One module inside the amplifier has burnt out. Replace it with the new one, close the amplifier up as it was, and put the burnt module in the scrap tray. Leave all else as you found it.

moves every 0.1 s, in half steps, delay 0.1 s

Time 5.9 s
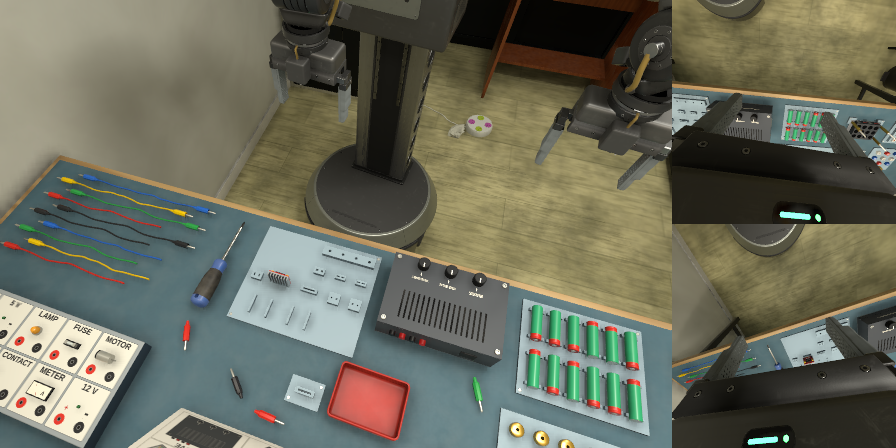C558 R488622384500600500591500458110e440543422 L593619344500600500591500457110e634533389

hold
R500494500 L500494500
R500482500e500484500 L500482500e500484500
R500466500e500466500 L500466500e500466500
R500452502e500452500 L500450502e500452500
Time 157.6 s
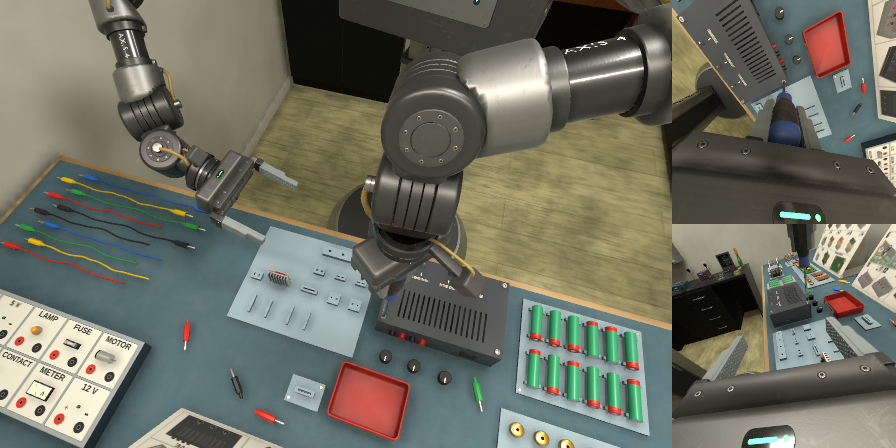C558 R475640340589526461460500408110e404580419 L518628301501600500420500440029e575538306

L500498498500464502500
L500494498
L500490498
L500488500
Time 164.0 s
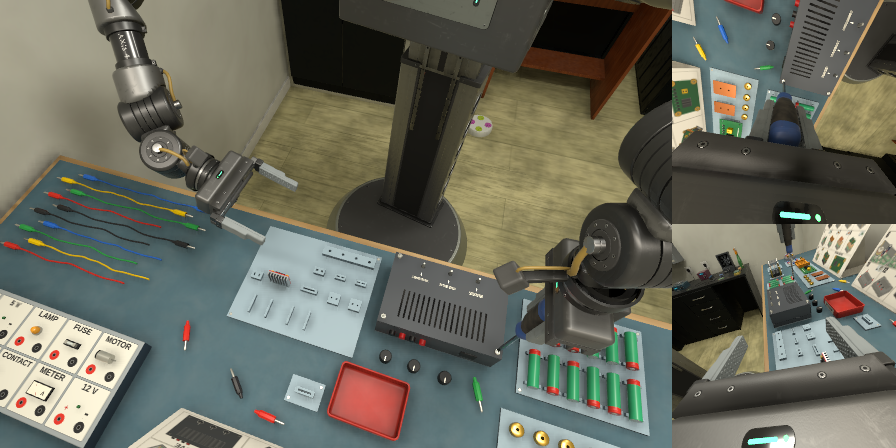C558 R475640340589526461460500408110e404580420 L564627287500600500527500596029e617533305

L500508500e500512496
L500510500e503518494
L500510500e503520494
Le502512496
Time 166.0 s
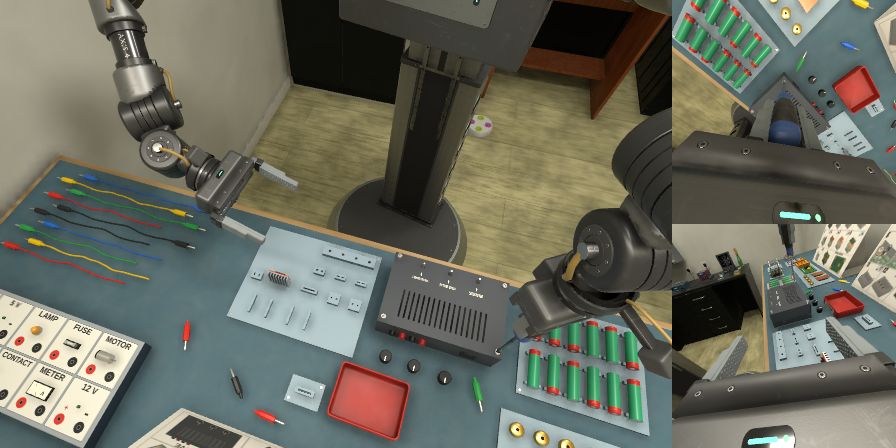C558 R475640340589526461460500408110e404580420 L564629286501600500406501465029e619540303

L498502500500390502500e504504500
L498504500500390502500e506512497
L500504500500392502500e504498500
L500504500500390502500e502496500
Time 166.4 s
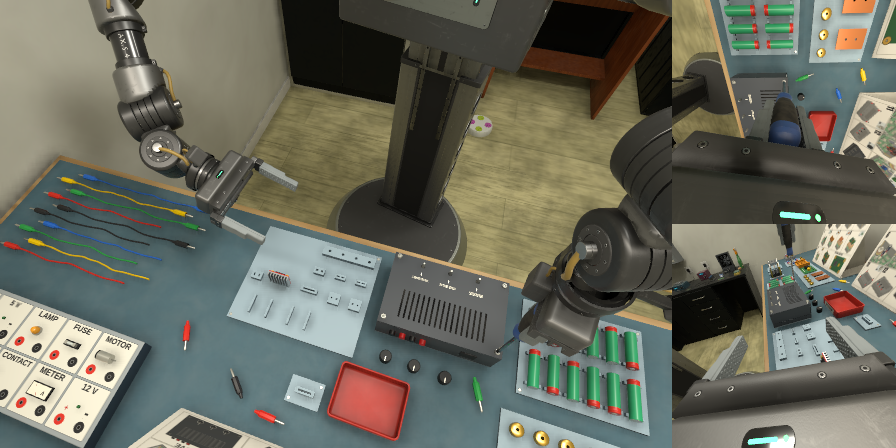C558 R475639340589526461460500408110e404580420 L564629287501600500455500411029e618540303

L500504500500388502500e504502500
L498502500500388502500e506510499
L498502498500390502500e502502500
L500502498500392502500e502496502
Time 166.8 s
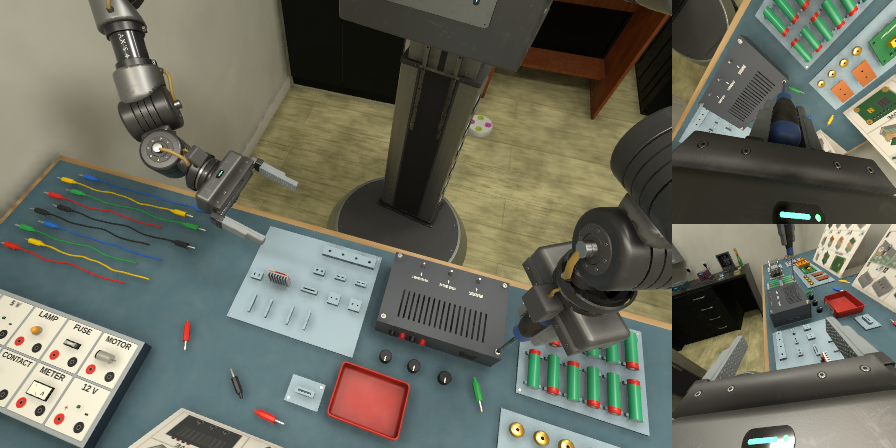C558 R475640340589526461460500408110e404580420 L564629287501600500528499404029e618540303

L500502500500394502500e504498500
L500502500500410502500e506506499
L500502498500432502500e504508498
L500498498500462502500
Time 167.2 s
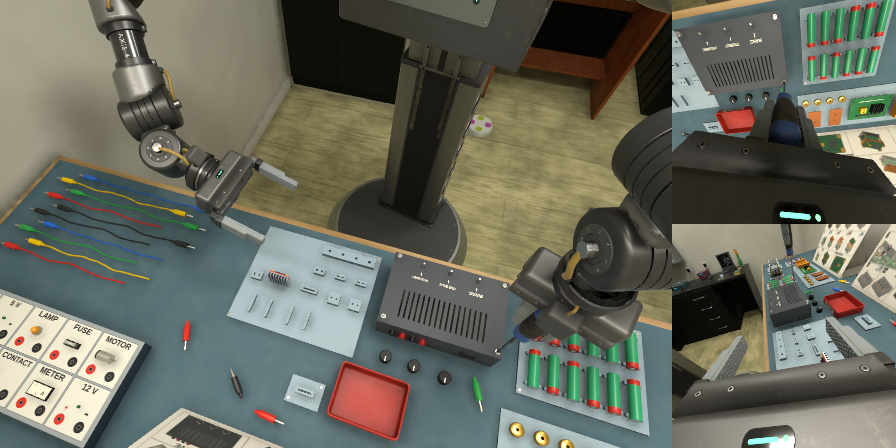C558 R475639340589526461460500408110e404580420 L564629287501600500581499441029e619539303

L500494500
L500490500
L500488500500504500500
L500492500500522500500
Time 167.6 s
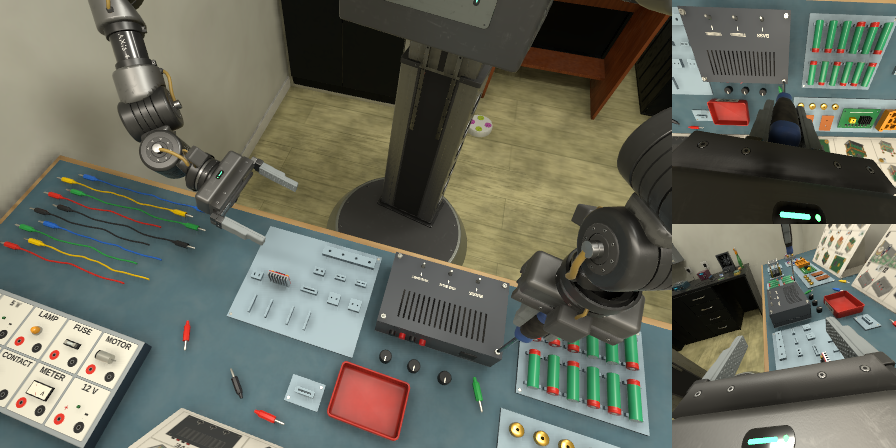C558 R475640339589526461460500408110e404580420 L564628286500600500587500450029e619540303

L498498500500544500500
L500500500500572500500
L500500500500592500500e496486503
L500498500500606500500e494482503
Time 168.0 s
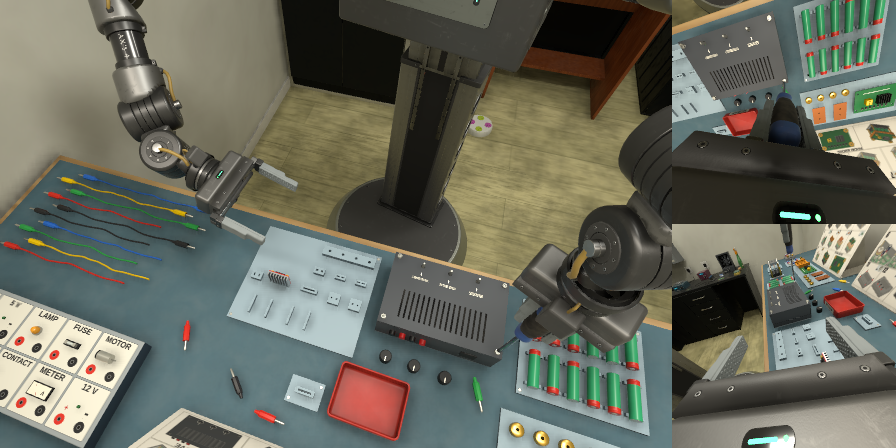C558 R475640339589526461460500408110e404580420 L564627286500600500564500423029e619539303

L500498502500608500500e494484503
L500498502500608500500e496488503
L500500500500608500500e498498502
L500498500500608500500e498498500
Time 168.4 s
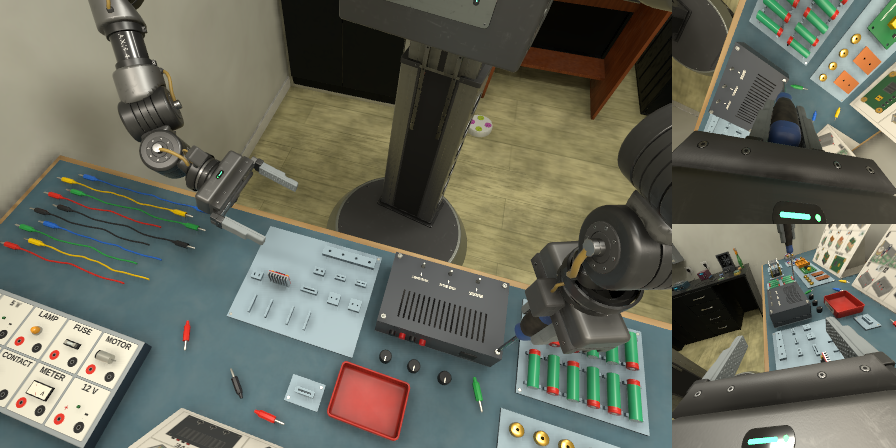C558 R475640340589526461460500408110e404580419 L564627286500600500496500400029e618536304

L500500500500608500500e498494502
L500500500498608500500e496488503
L500500500498610500500e496488503
L500496500500608500500e496486503
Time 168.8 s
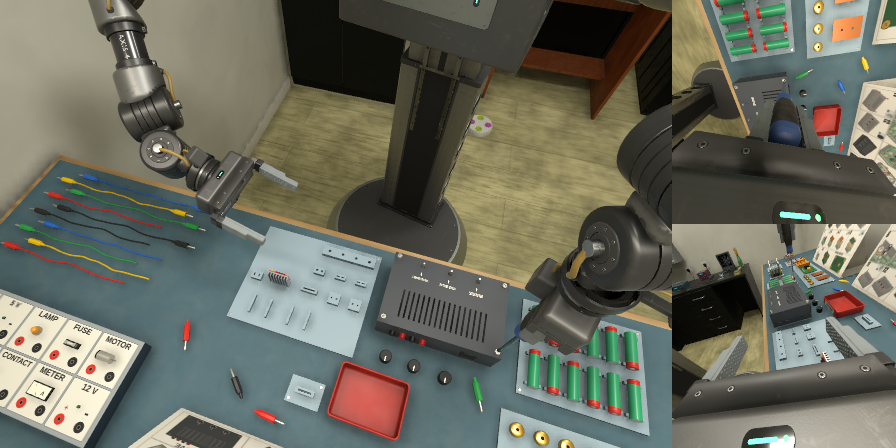C558 R475640340589526461460500408110e404580420 L564627286500600500430500429029e618535305

L502498500500608500500e500496500
L502500500500608500500e504506498
L502500500500608500500e504502500
L502500500500608500500e498494502
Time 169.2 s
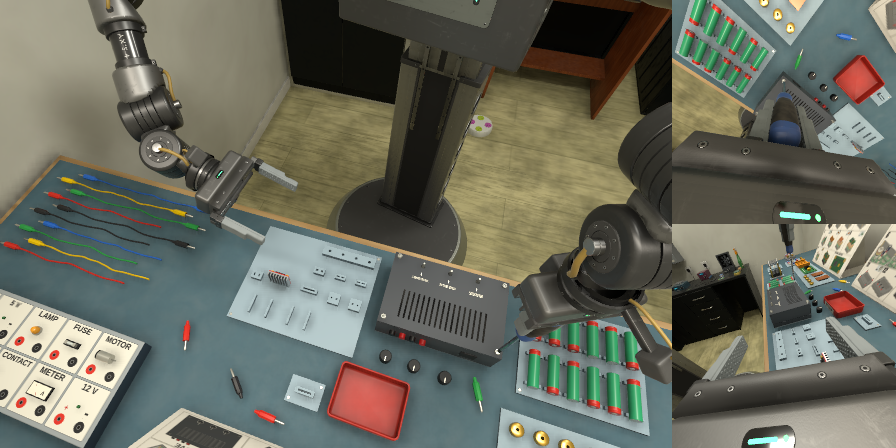C558 R475640340589526461460500408110e404580420 L564627286500600500400500495029e618534305

L500498502500608500500e500498500
L498500502500610500500e502506498
L500502502500610500500
L500500500500608500500
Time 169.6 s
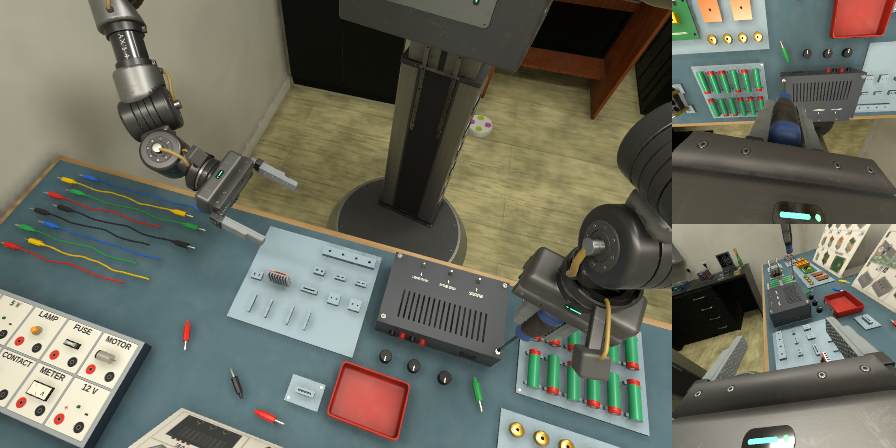C558 R475640340589526461460500408110e404580419 L564627286500600500423500564029e618534305

L498498500500606500500
L498498500500608500500
L500500500500608500500e502506498
L500500500500610500500e504512497
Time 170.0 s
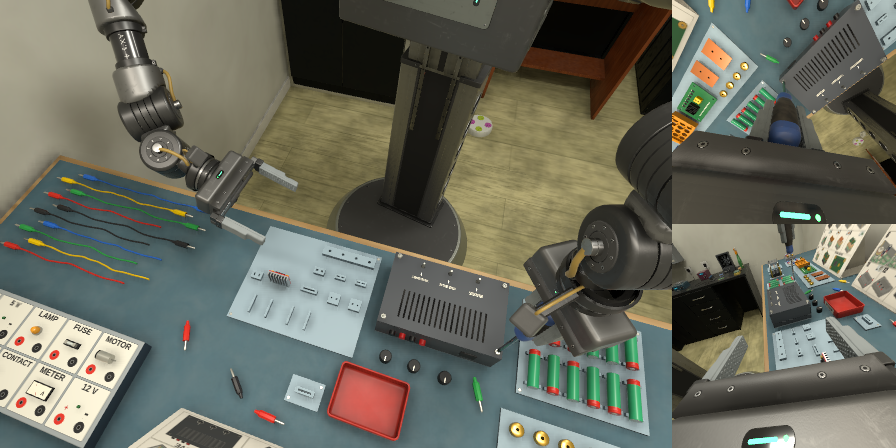C558 R475640340589526461460500408110e404580420 L564627286500600500476500597029e617533305

L502500500500604500500e502504498
L502498498500586500500
L500498500500564500500
L500498502500536500500
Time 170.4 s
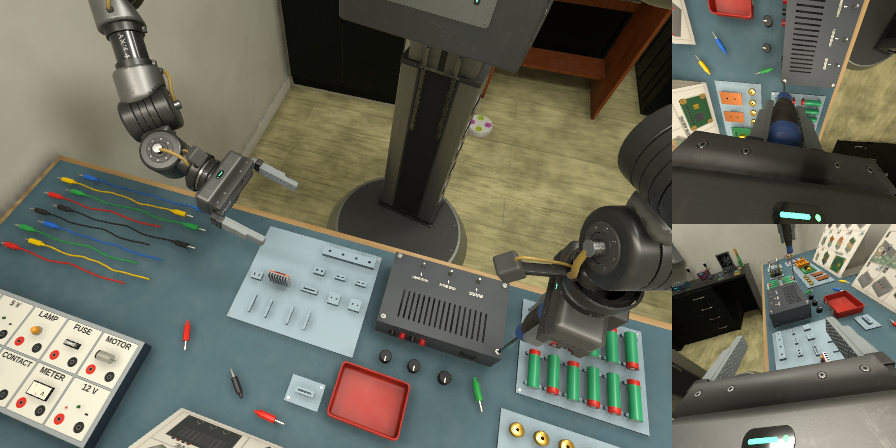C558 R475640339589526461460500408110e404580419 L564627286500600500549500587029e617534305

L500498502500516500500
hold
hold
L500504500
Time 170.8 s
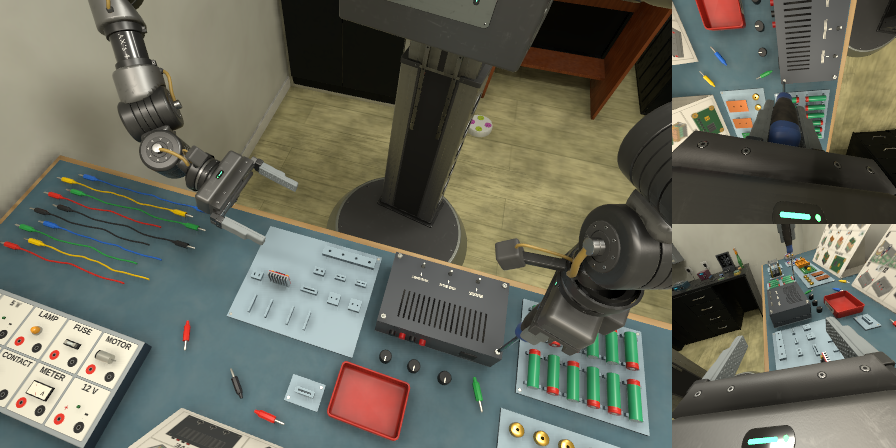C558 R475640340589526461460500408110e404580419 L564627286500600500559500581029e617533305

L500506502
L500508502
L500508500
L500506500
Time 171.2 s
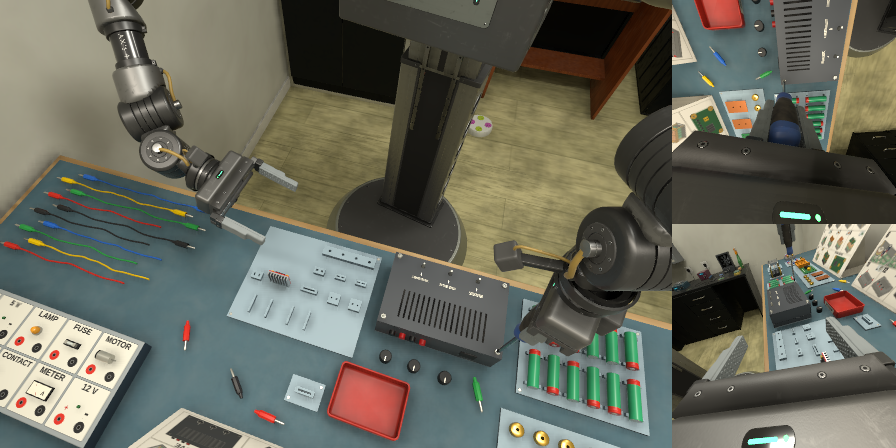C558 R475640340589526461460500408110e404580419 L564628286500600500558500581029e617534305

L500502502500496500500
L500502500500480500500
L500504500500458500500
L500502500500428502500
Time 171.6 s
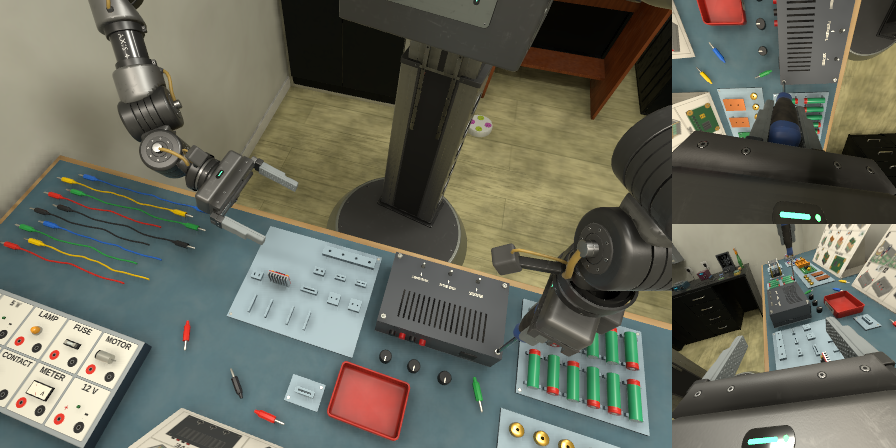C558 R475640340589526461460500408110e404580419 L564629286500600500551500586029e617534304

L500502500500406502500
L502502500500392502500e506512499
L502502500500392500500e504510498
L500502500500390500500e504512498
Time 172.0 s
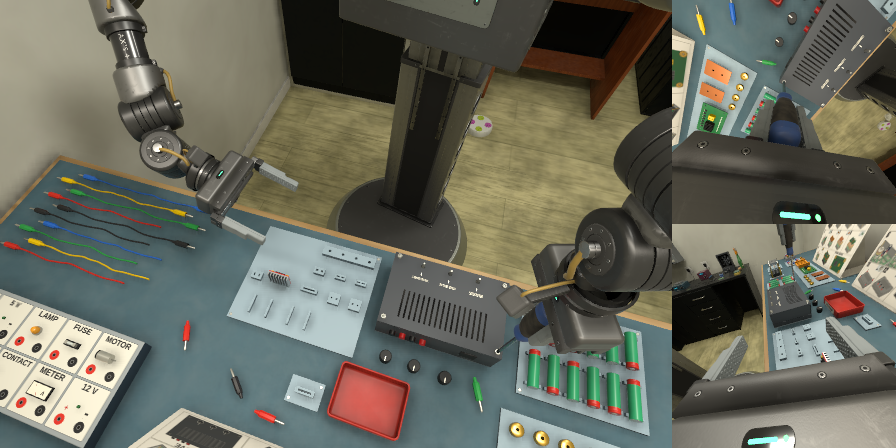C558 R475640340589526461460500408110e404580419 L564629286500600500491500600029e618536304

L500502500500392500500e502514496
L500502498502390500500e502514496
L500502498500390502500e504514497
L500502500500390502500e504514497
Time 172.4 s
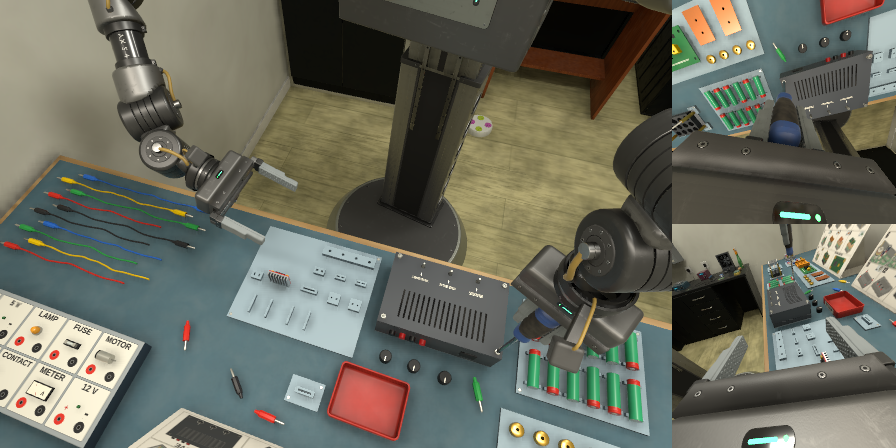C558 R475640340589526461460500408110e404580420 L564629286500600500426500567029e619539303

L500502500500392500500e500502500
L498504500500392500500e498494502
L498504502500392500500e498498500
L498504502500392500500e502508498
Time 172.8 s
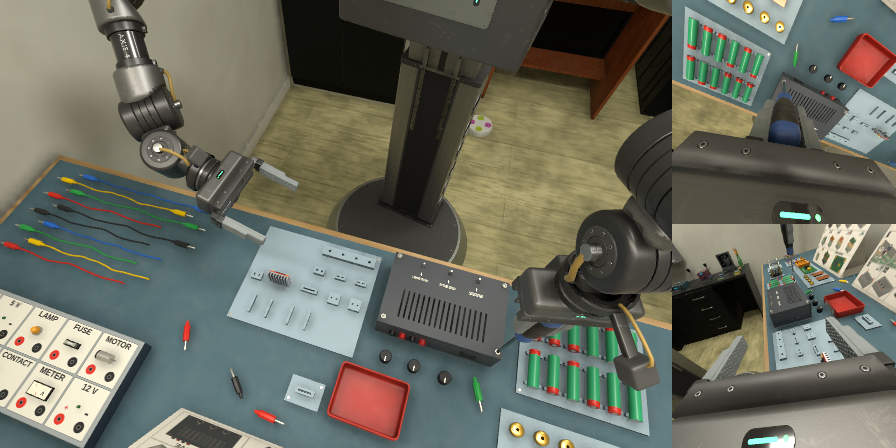C558 R475640340589526461460500408110e404580420 L564629286500600500400500499029e619539303

L498504500500392502500e504512497
L500504498502390502500e502500500
L498504498500390502500e500496502
L498504500500392502500e502502500
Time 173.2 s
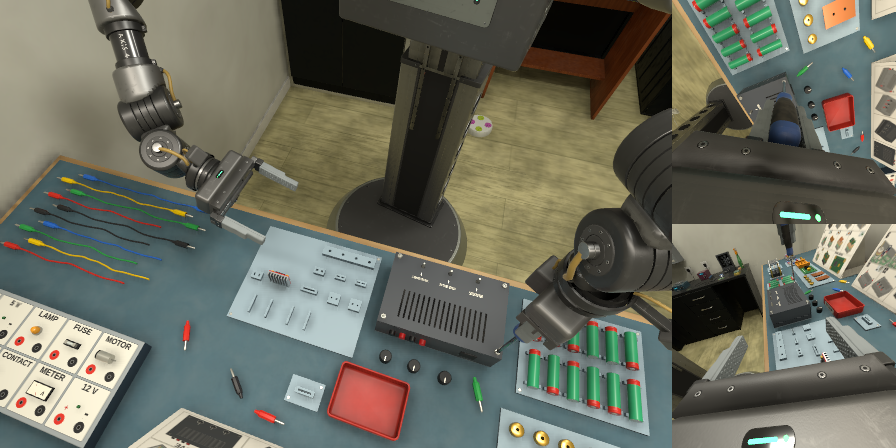C558 R475640340589526461460500408110e404580419 L564629286500600500427500432029e619540303

L498502500500392502500e504510498
L498504500500392502500e504502500
L500504498500390502500e500496502
L500504500500392502500e502500500
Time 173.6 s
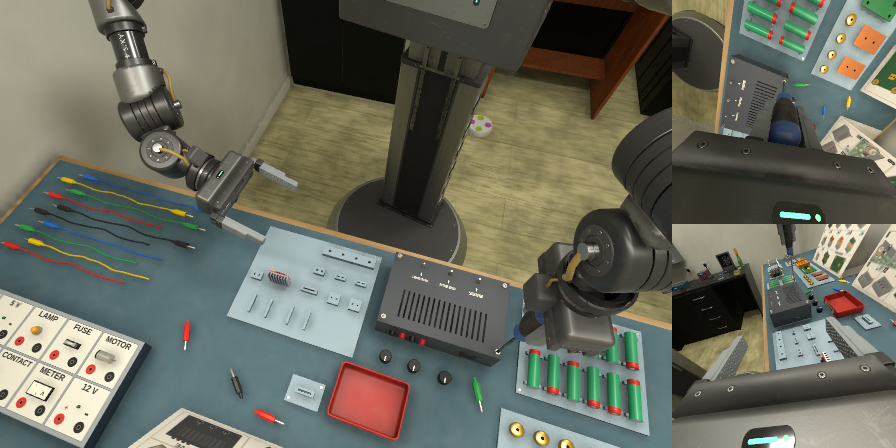C558 R475640340589526461460500408110e404580420 L564629286501600500492500400029e618540303

L500504500500392502500e506510499
L500506498500392502500e504510498
L500506498500394502500e500498500
L500506500500412502500e500496500
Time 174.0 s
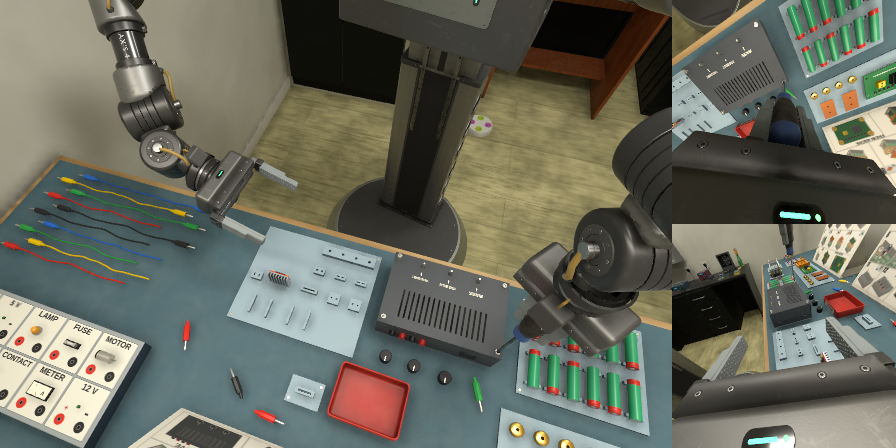C558 R475640340589526461460500408110e404580420 L564629286500600500561500421029e619540303

L500504500500436500500e502500500
L500500500500464500500
L500496500
L502492500
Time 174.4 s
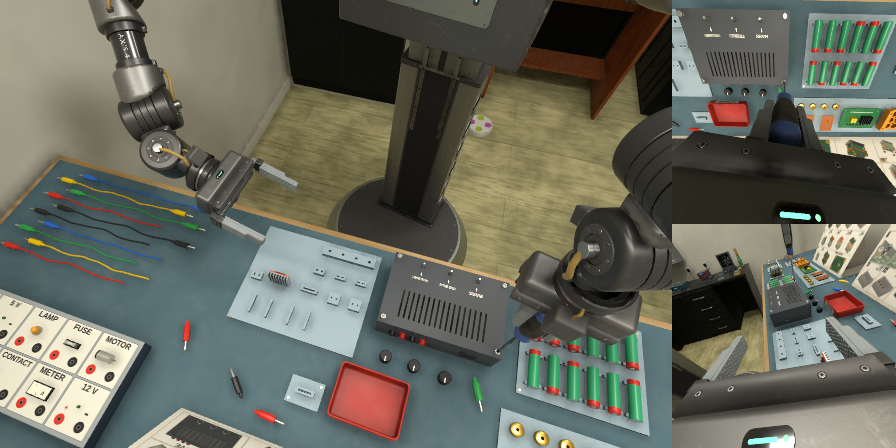C558 R475640340589526461460500408110e404580420 L564629287501600500586499449029e619539303

L502486500500504502500
L500488500500520500500
L498494502500542500500
L498500500500572500500
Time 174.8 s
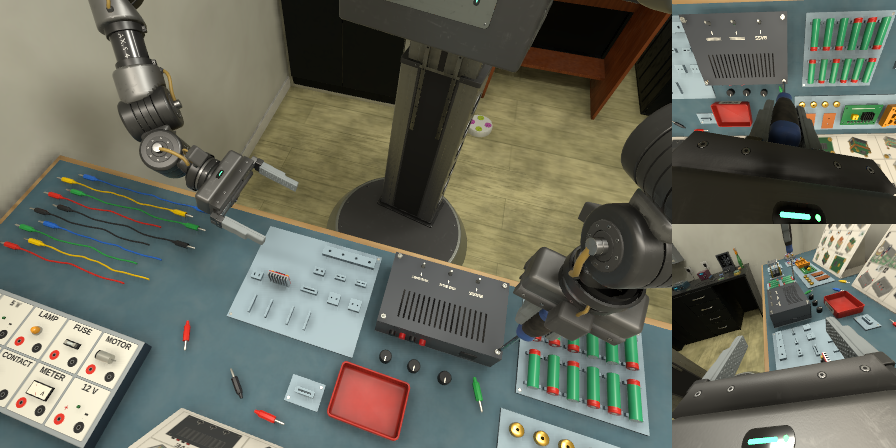C558 R475639340589526461460500408110e404580420 L564627287500600500582500443029e619538304

L498502500500594500500e496488503
L500500500500606500500e494484503
L502498502500608500500
L502496502500610500500
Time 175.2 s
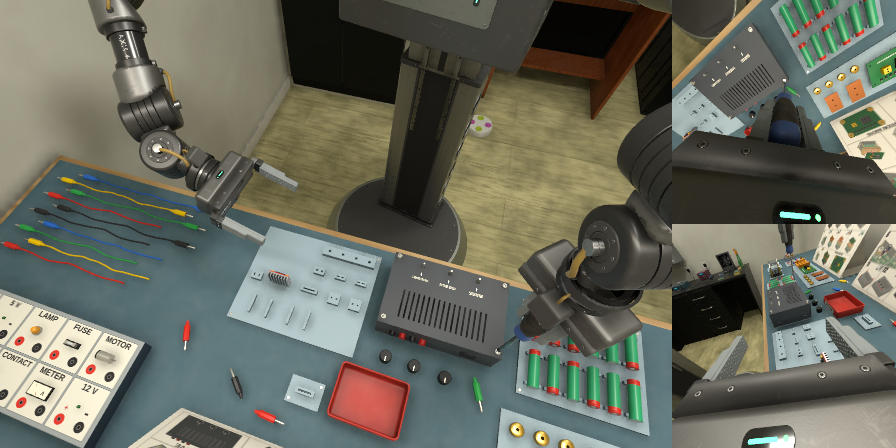C558 R475640339589526461460500408110e404580420 L564627286500600500533500406029e618536304

L500500502500608500500
L500500500500608500500
L500500500500608500500
L500498500500608500500
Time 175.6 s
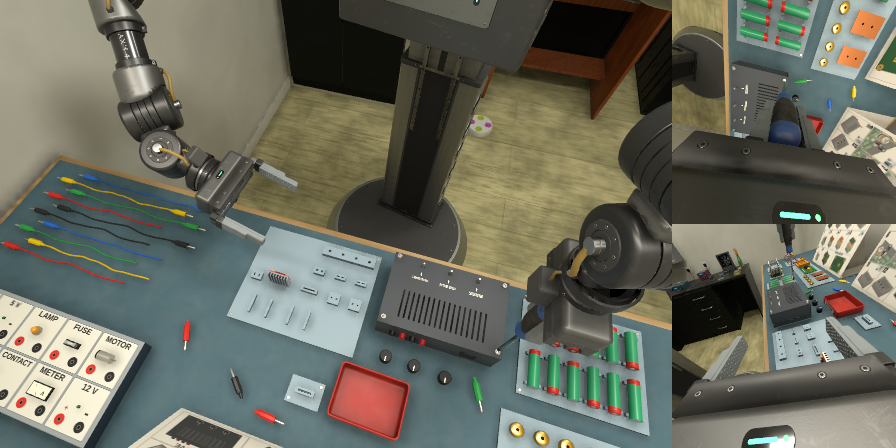C558 R475640339589526461460500408110e404580420 L564627287500600500461500408029e618535304

L500498500500610500500e494486503
L500500500498610500500e498494502
L500500500498608500500e502504500
L500500500500608500500e502504500
